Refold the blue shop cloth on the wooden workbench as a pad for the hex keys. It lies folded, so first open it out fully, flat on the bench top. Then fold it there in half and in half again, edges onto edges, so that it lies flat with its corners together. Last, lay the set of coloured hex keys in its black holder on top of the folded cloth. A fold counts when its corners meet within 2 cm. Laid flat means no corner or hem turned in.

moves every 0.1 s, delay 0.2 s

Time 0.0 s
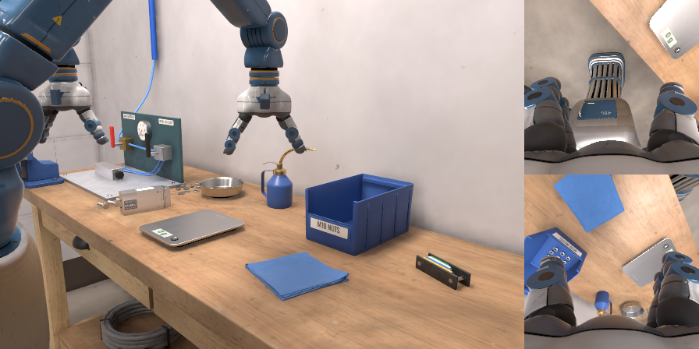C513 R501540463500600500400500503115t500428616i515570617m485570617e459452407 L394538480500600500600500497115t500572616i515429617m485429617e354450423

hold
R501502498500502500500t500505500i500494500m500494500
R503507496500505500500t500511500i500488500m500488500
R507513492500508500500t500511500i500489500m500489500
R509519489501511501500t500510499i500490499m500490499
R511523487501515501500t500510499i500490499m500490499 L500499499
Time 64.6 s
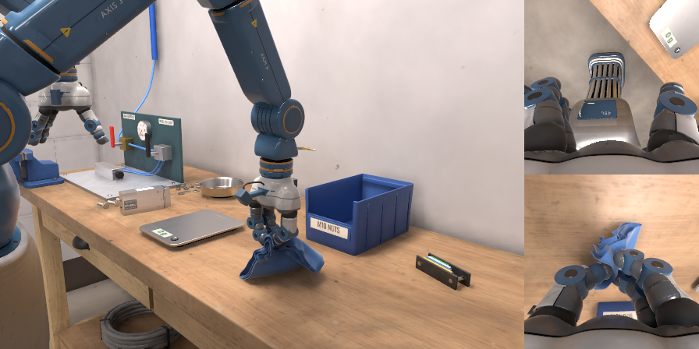C513 R506578435497600503434496575000t500490612i515511615m485511615e474462400 L395538480500600501600500497115t500572616i515429617m485429617e354450422

R495485507498502502500 L518505494507511493500t500489500i500511500m500511500
R494482508498502502500 L521505494509513492500t500489499i500511499m500511499
R493480509497502502500 L522505493509514492500t500489499i500511499m500511499
R493480509497503502500 L523505492509514491500t500489500i500511500m500511500
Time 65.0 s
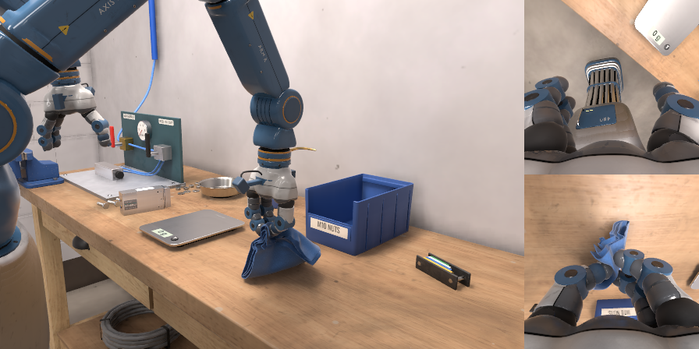C513 R504572437495600501436496577000t500490612i515511615m485511615e471459400 L402540478510599509598492482096t500560616i515442618m485442618e353448420

R493481509497503502500 L523506493509514491500t500488500i500512500m500512500
R493480509497502502500 L522506493509513491500t500498500i500502500m500502500
R493480509497502503500 L522506493509513491500t500492500i500507500m500507500
R492481510497503503500 L523505493509514491500t500496500i500504500m500504500
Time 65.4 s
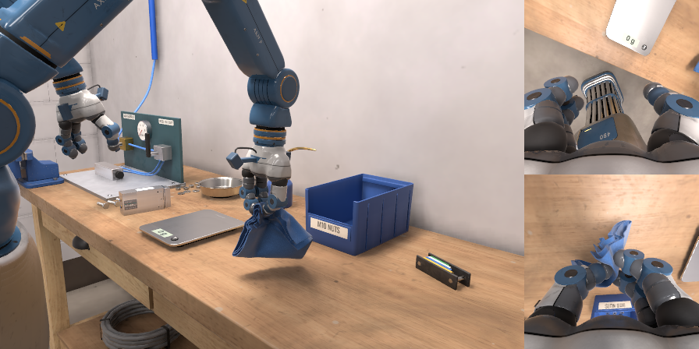C513 R501563441492600497440498580000t500490612i515511615m485511615e467456401 L412543475526595518590483459071t500548616i515454617m485454617e352448420

R491483512497503503500 L523506492509514491500t500493500i500507500m500507500
R491485513497503503500 L524506490510512491500t500490500i500510500m500510500
R490487515497503503500 L525506487512510491500t500495499i500504499m500504499
R490488515497503504500 L526507483514509491500t500498500i500501500m500501500
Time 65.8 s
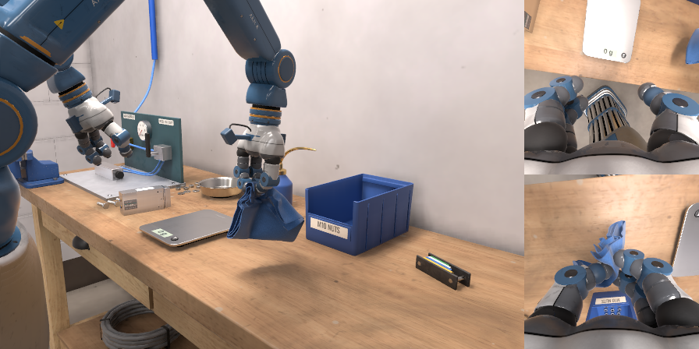C513 R497555446487599492443499582000t500490612i515511615m485511615e466455402 L422546471543587524577479439061t500542616i515459617m485459617e352449422

R489489515498503504500 L526507482514508492500t500496500i500504500m500504500
R489489516498503504500 L526507483514508492500t500492498i500506499m500506499
R489489517498503504500 L526507483514508491500t500498500i500502500m500502500
R489489517498503504500 L527507483514508491500t500498500i500502500m500502500
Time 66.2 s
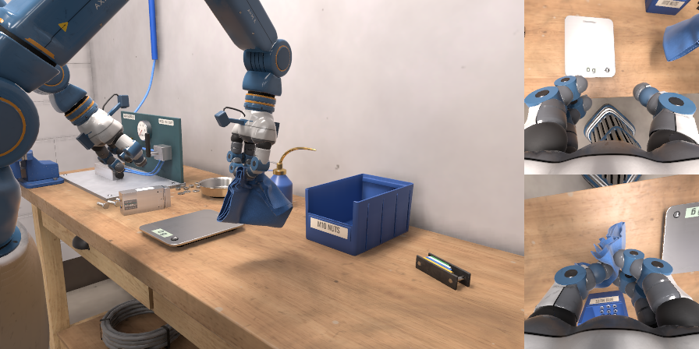C513 R492550453481598489447499585000t500490612i515511615m485511615e465456406 L434549464557575534565484425050t500537616i515464617m485464617e361450418

R489489516497502503500 L526507484514508491500t500493498i500506499m500506499e531512487
R491491513498502503500 L525506484514507491500t500499500i500501500m500501500e530514487
R492493511499502503500 L522505486512506492500t500502501e526514491
R494494508499502502500 L515504489509505495500
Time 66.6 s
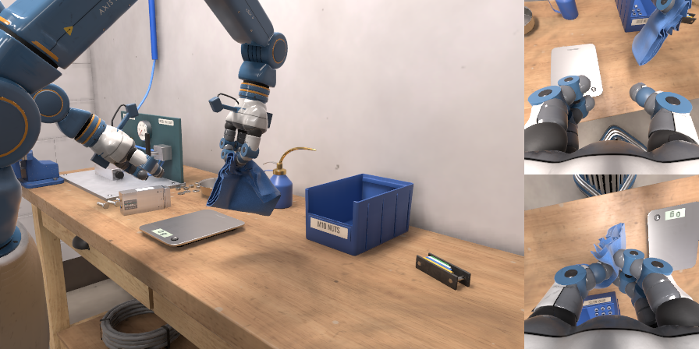C513 R488545461476596486451500587000t500490612i516511615m485511615e465458410 L446552457571558540553493415040t500531615i515468617m485468617e373456413

R496495506499501501500 L509503493506503497500
L505501497503501498500
hold
L500500499
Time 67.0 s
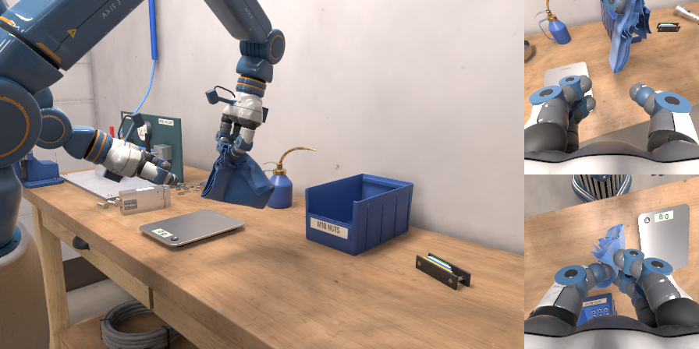C513 R485543464473595486453500588000t500490612i516511615m485511615e465459411 L452554452577547542547500412044t500534616i515467617m485467617e380459411

hold
hold
hold
hold
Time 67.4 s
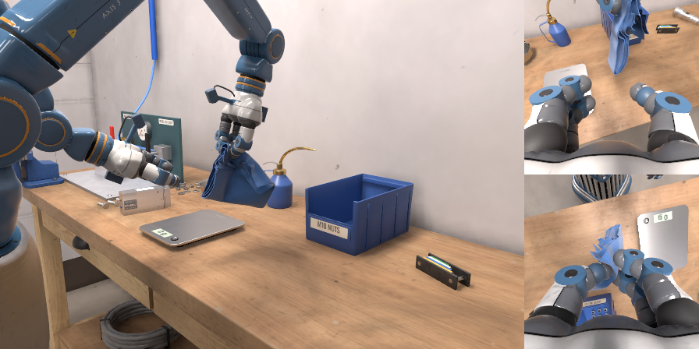C513 R485543464473595486452500588000t500490612i516511615m485511615e465459411 L452554452578547542547500412044t500534616i515467617m485467617e380459411

hold
hold
hold
hold
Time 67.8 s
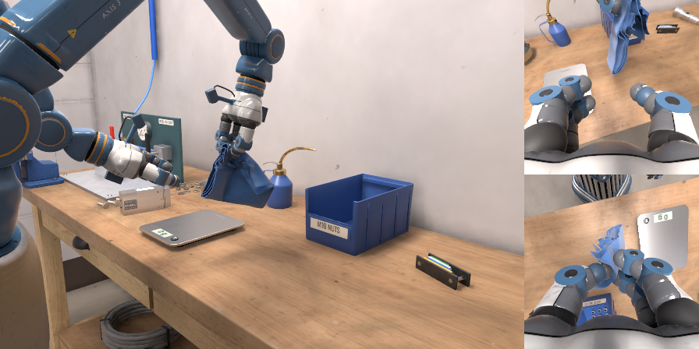C513 R485543464473595486452500588000t500490612i516511615m485511615e465459411 L452554452578547542547500412044t500534616i515467617m485467617e380459411

hold
hold
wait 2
R500508498503501499500 L500505500t500498500i500501501m500501501
R500516495506501499500 L500511500500500499500t500495500i500504501m500504501
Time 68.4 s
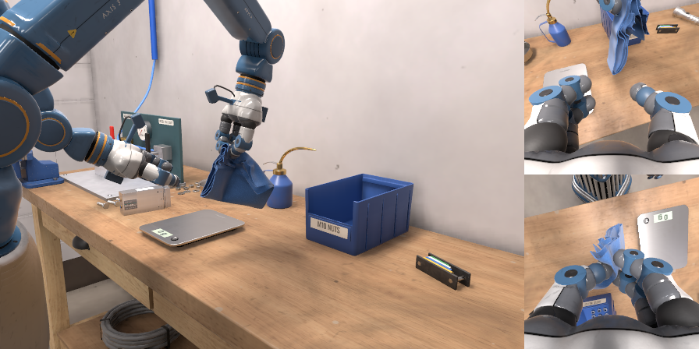C513 R485543464473595486452500588000t500490612i516511615m485511615e465459411 L452554452578547542547500412044t500534616i515467617m485467617e380459411

R501523493509501498500 L501517499
R502528492512501497500 L501520499t500498499i500502499m500502499
R501530491513501497500 L501522498501501499500t500493498i500506498m500506498
R500529491513501497500 L501524498t500498499i500503499m500503499e514521505
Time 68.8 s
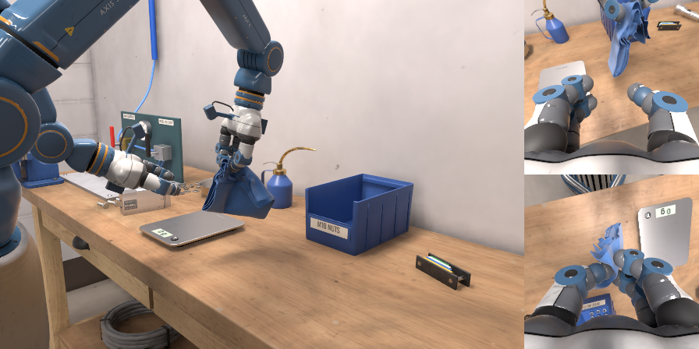C513 R486553462476597499454489588000t500490612i516511615m485511615e466457407 L452561452578546542548500412037t500530616i515470618m485470618e383465413

R501528492512501497500 L501524499500500499500t500495498i500505499m500505499e514521503
R502526492512501498500 L501522499501500499500t500500501i500500501m500500501
R502523492512501501500 L502519499503501500500t500500501
R502520492512501504500 L503516499505502501500t500496499i500503499m500503499
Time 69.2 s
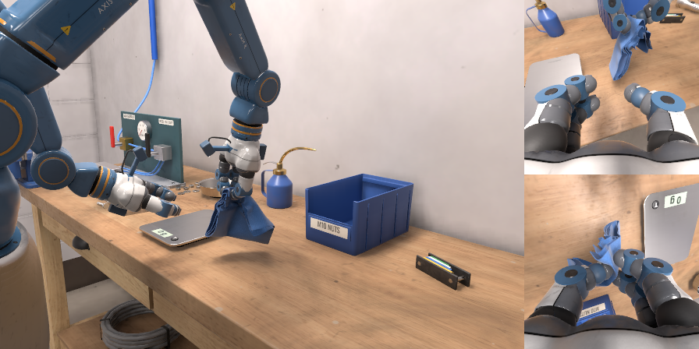C513 R486566458480596518454475585000t500490612i516511615m485511615e469458402 L453571452579544542547500412029t500526614i515474617m485474617e389474415

R503518491513501505500 L504513499507504503500t500499500i500501500m500501500
R504516490513501505500 L504512499509505504500t500496499i500504499m500504499
R505513490510501504500 L505512499510505504500t500502501i500500501m500500501
R505511491507500503500 L506512499510505504500
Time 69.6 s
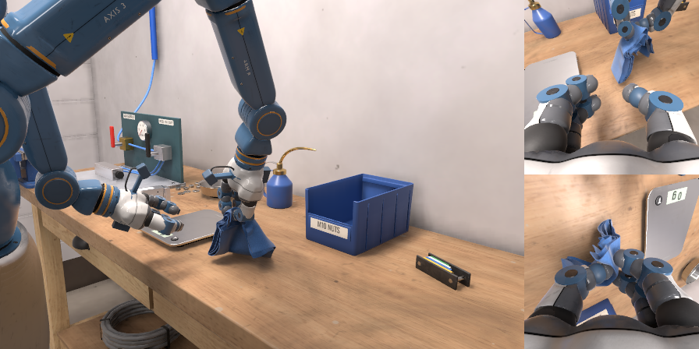C513 R488575454474590536458456579000t500490612i516511615m485511615e477464394 L454578451580543542542511410027t500524615i515475617m485475617e394480414

R504510492506500503500 L505512500510505504500t500503501
R504509491506500503500 L505512500509504504500e512515489
R504508491505500503500 L505510499508504503500e510513490
R504507492504500502500 L504507499507503503500e507511493
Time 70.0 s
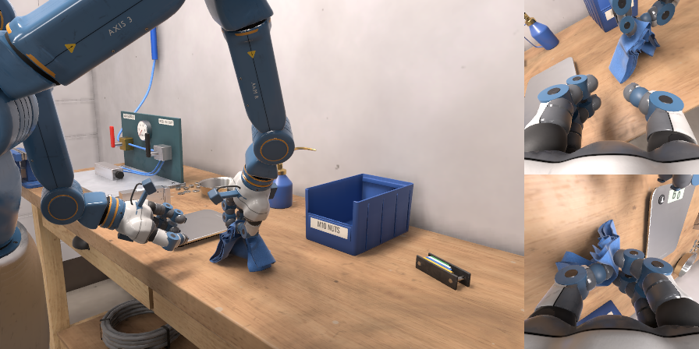C513 R490579450470584545460446575000t500491612i516511615m485511615e483470387 L457583451580542543534527410029t500526616i515475618m485475618e399487410

R502504495503500501500 L501505500504502502500e504506496
hold
R500500500
hold
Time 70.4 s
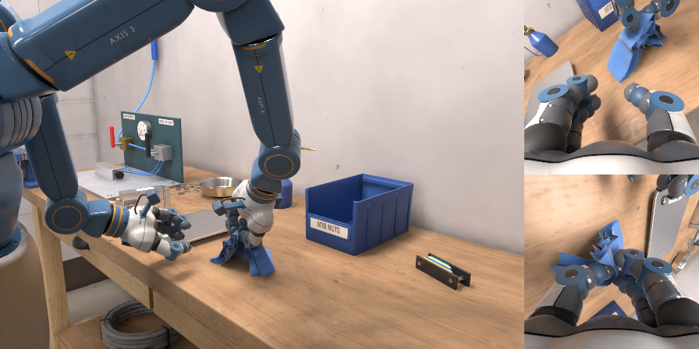C513 R491581448469582548462442572000t500491612i516511615m485511615e486473384 L458586451581541543530534411030t500527616i515475618m485475618e401490408

hold
R503503496495499497500
R506507492491497493500
R507508490490496491500
R509509489489497491500
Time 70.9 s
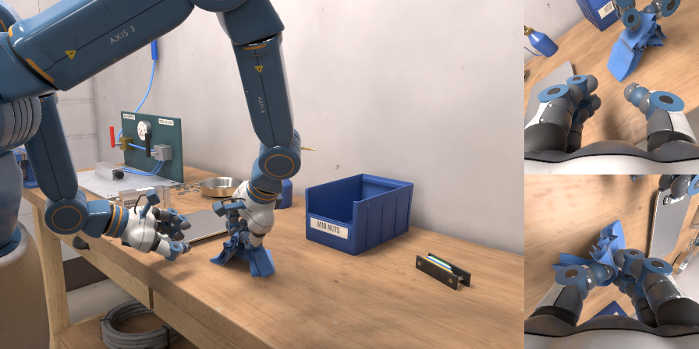C513 R492582447471585544459447574000t500491612i516511615m485511615e485472387 L458586451581541543530534411030t500527616i515475618m485475618e401490408

R509509489489497491500
R508509491489496491500
R507510492488496491500
R507510493488496491500
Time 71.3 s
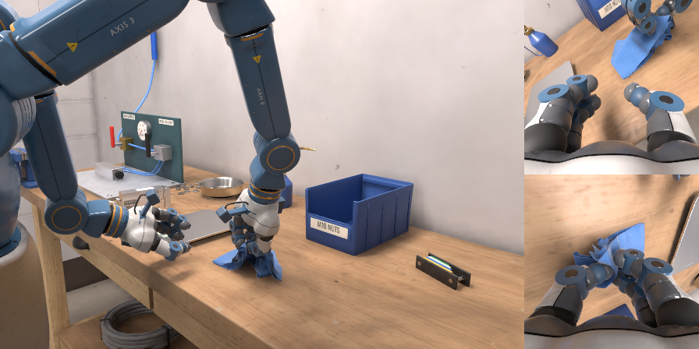C513 R495587442481594528449466579000t500490612i516511615m485511615e481469396 L458586451581541543530534411030t500527616i515475618m485475618e401490408

R506509493490496492500
R505507494491497494500
R503504496
R501501499498499498500
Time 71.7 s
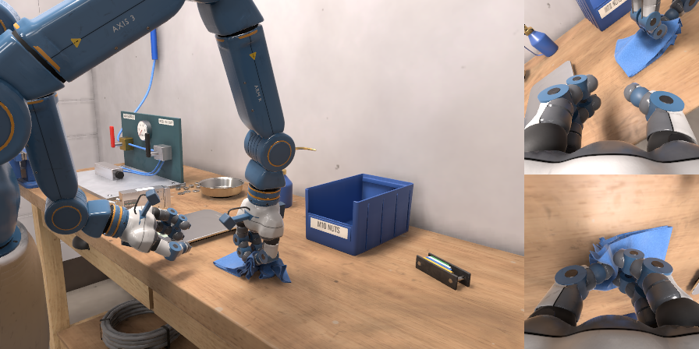C513 R498591439491599511441486579000t500490612i516511615m485511615e477469407 L458586451581541543530534411030t500527616i515475618m485475618e401490408

hold
R500500500500500500500
R500500499
hold
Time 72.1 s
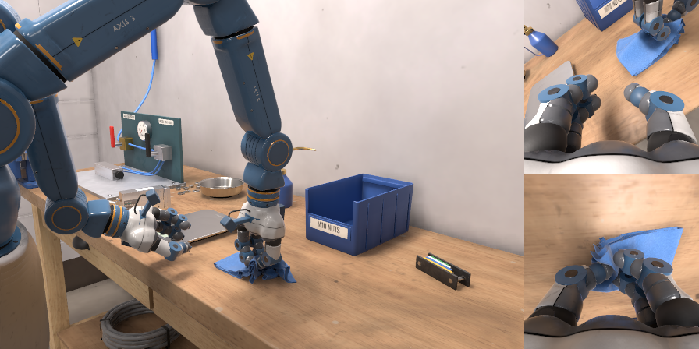C513 R499592439494600508440490579000t500490612i516511615m485510615e476469408 L458586451581541543530534411030t500527616i515475618m485475618e401490408

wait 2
Rt500503498i500497498m500497498
Rt500496501i500503500m500503500
Rt500489503i500509502m500510502
Rt500486504i499511503m500512503
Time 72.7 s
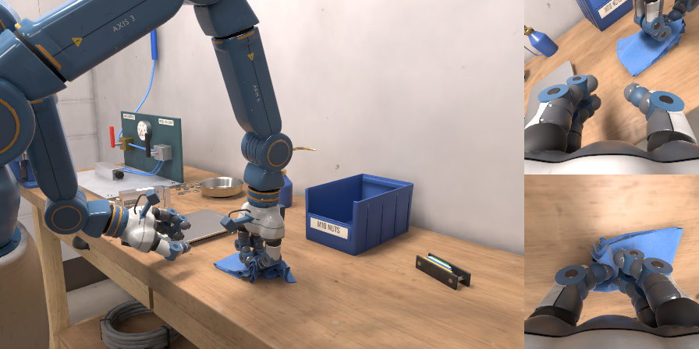C513 R499592439493599508440490579000t500490612i516511615m484511615e476469408 L458586451581541543530534411030t500527616i515475618m485475618e401490408

hold
hold
hold
Rt500499500
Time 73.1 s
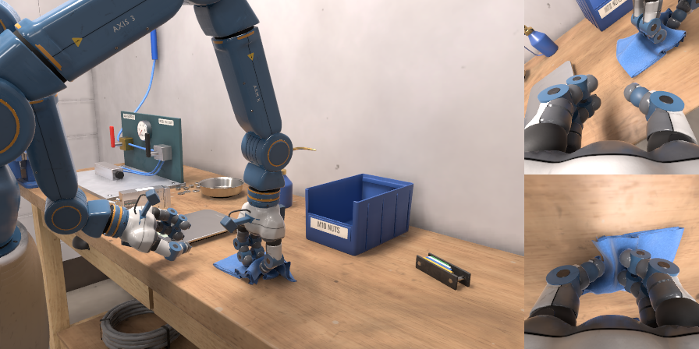C513 R499592439493599508440490579021t500478616i515521617m484521617e476469408 L458586451581541543530534411030t500527616i515475618m485475618e401490408

R500499500t500495500i500505500m500505500
R500498500t500491500i500510500m500509500
R500497500
hold
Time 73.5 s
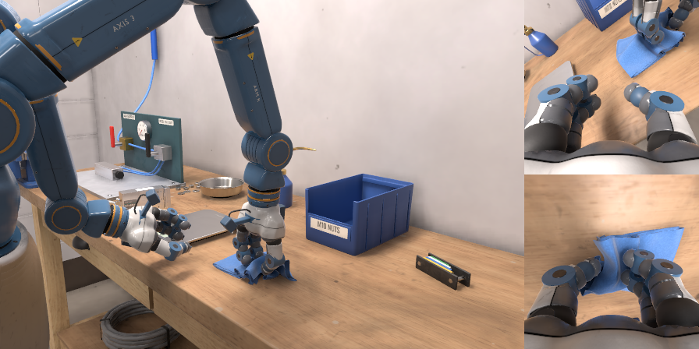C513 R499591439493599508440490579031t500472616i515525617m484525617e476469408 L458586451581541543530534411030t500527616i515475618m485475618e401490408

hold
hold
hold
R501491496t500495500i500504500m500505500
R502483492t500498500i500502500m500503500
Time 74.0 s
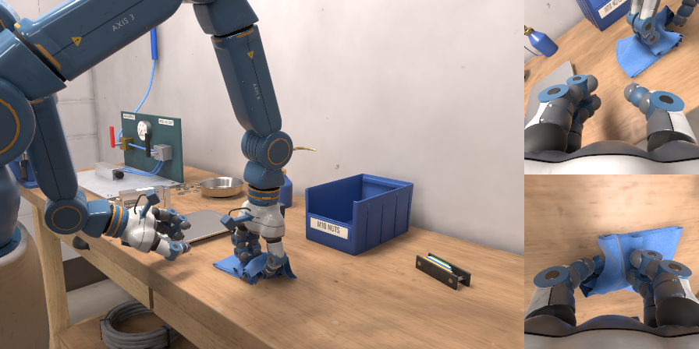C513 R499591439493599508440490579042t500467616i515532617m484531618e476469408 L458586451581541543530534411030t500527616i515475618m485475618e401490408

R503480490501498499500t500493500i500507500m500508500
R504481489502496497500t500489500i500511500m500512500
R504484488503492494500t500484500i500516500m500516500
R504488486504488491500t500485500i500515500m500515500
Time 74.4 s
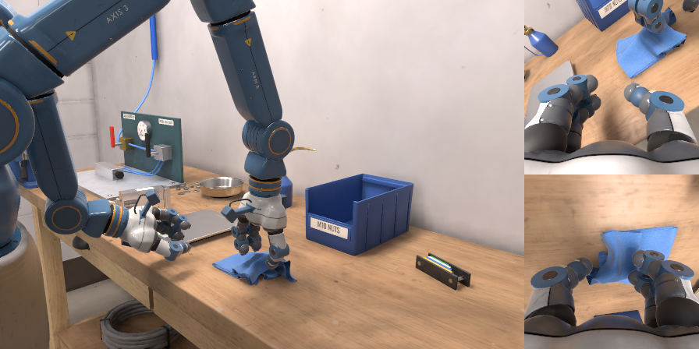C513 R500584435495599509438490578051t500462616i515536618m484536618e473463402 L458586451581541543530534411030t500527616i515475618m485475618e401490408

R503490486505487491500
R503490488505489492500
R503493491503492494500
R502496494502495496500
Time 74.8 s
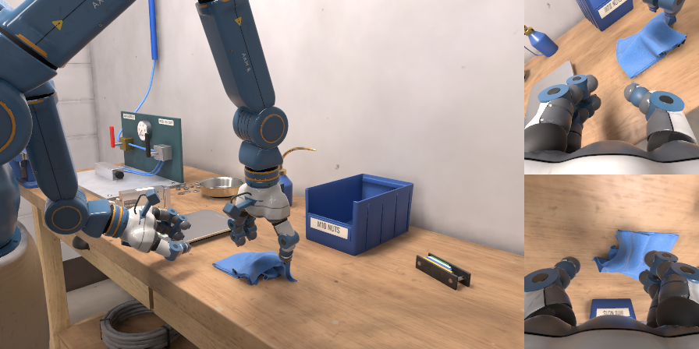C513 R502579429505599515425494565081t500447616i515551618m484551618e471457394 L458586451581541543530534411030t500527616i515475618m485475618e401490408

R501498497501497498500
hold
hold
hold
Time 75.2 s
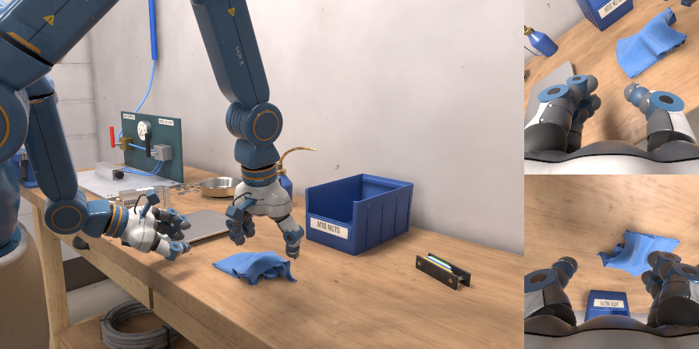C513 R502577427509598518420496559084t500446616i515552618m484552618e470456392 L458586451581541543530534411030t500527616i515475618m485475618e401490408

R501500502501506501500t500504500i500495500m500495500
R503501503501511502500t500510500i500489500m500490500
R504502504501514502500t500511500i500489500m500489500
R504503505501517503500t500511500i500489500m500489500
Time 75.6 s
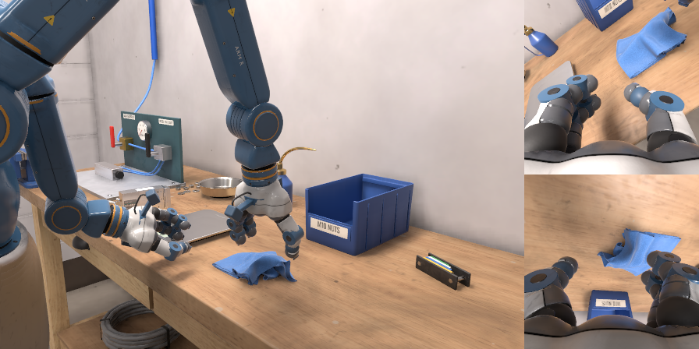C513 R503577428509598518425495566077t500449616i515548618m484549618e470456393 L458586451581541543530534411030t500527616i515475618m485475618e401490408

R505502506501518503500t500511500i500488500m500488500
R505502505501518503500t500512500i500488500m500488500
R505502505501517503500t500512499i500488499m500488499
R505502505502517503500t500506498i500495499m500495499
